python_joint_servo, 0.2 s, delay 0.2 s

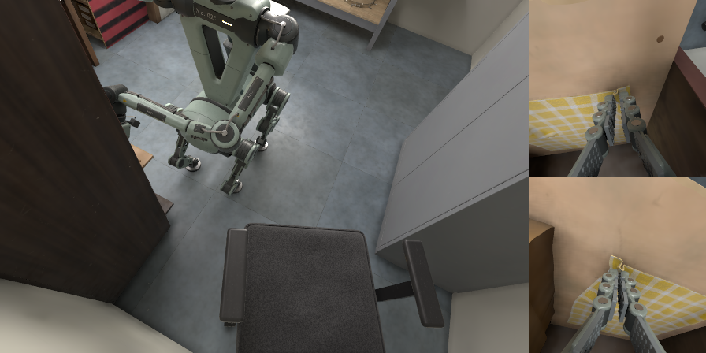R joints 82 69 -99 108 -113 55 -143, 586 -315 572, 42 8 -90, -18 98 0, 2. L joints 64 1 -82 88 30 -95 86, 582 -119 573, 55 6 -84, -11 99 0, 8. Torso joints 142. Camera 821 443 1373, -50 -11 -86, -44 89 14
right.servo_j([1.437, 1.201, -1.723, 1.890, -1.972, 0.952, -2.496])
right.gripper.move(0.002)
left.servo_j([1.113, 0.020, -1.423, 1.541, 0.523, -1.659, 1.507])
left.gripper.move(0.008)
torso.move(0.142)

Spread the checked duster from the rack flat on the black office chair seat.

right.servo_j([1.481, 1.246, -1.690, 1.956, -1.932, 1.025, -2.504])
right.gripper.move(0.000)
left.servo_j([1.139, 0.020, -1.382, 1.604, 0.557, -1.741, 1.507])
left.gripper.move(0.007)
